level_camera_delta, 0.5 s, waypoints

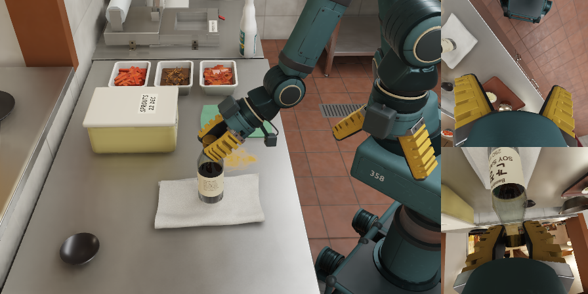R -22 577 678, -76 61 -21, 26 0 -97, 27. L 235 417 469, 0 100 0, 73 0 -69, 87. Camera 752, 0 65 76, 100 0 0

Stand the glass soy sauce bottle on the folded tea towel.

R500508500501500499477 L501500500
